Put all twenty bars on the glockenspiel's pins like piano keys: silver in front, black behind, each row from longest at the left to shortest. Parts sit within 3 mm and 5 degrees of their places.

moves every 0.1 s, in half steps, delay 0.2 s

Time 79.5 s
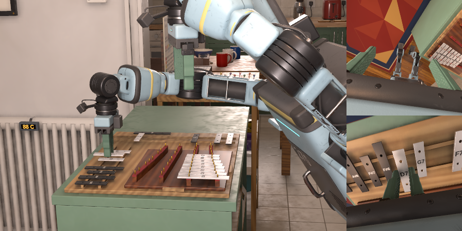C516 R447647668500600500517500598019e513601708 L503572555500600499486501599110e551554507

R618484503e553494570
R624492504e555498566
R627498503
R627498503
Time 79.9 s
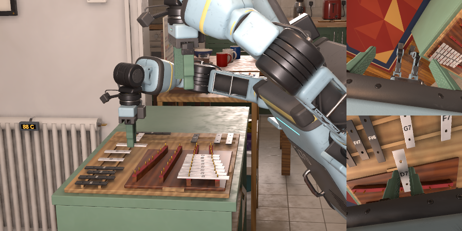C516 R465640668499600500517500598019e523599722 L503572555500600499486501599110e551553507

R624498504
R623504503
R617506500
R598514503e544500528
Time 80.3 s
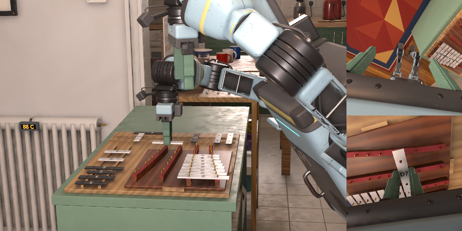C516 R493639669499600500517500598019e535600734 L504572555500600499486501599110e551554507

R570522502e535500519
R542522500
R518516500
R503508499
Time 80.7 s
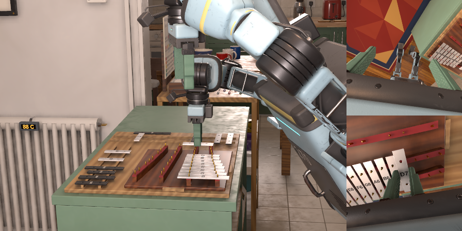C516 R516641669499600500517500598019e544601740 L504572555500600499486501599110e551553507

R500504500
hold
hold
hold
